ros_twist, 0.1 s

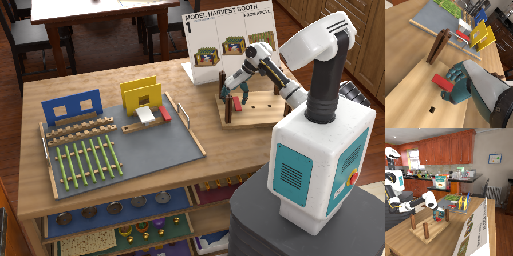R 511 -369 49, -10 -1 -99, 61 79 -7, 40, tips 15 20 124, 21 74 126, 4 74 125, -12 74 122, -28 76 110. Base. Camera -328 751 1076, 53 -55 -64, -73 -68 -2

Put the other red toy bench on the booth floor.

twist: {linear: {x: 0.001, y: 0.001, z: 0.025}, angular: {x: 0.00, y: 0.00, z: 0.00}}
gripper: {position: 0.040}
thumb: {thumb_x: 0.000, thumb_y: 0.000, thumb_z: 0.000}
index: {index_x: 0.000, index_y: 0.000, index_z: 0.000}
middle: {middle_x: 0.000, middle_y: 0.000, middle_z: 0.000}
ring: {ring_x: 0.000, ring_y: 0.000, ring_z: 0.000}
little: {little_x: 0.000, little_y: 0.000, little_z: 0.000}
cmd_vel: {linear: {x: 0.000, y: 0.000}, angular: {z: 0.00}}
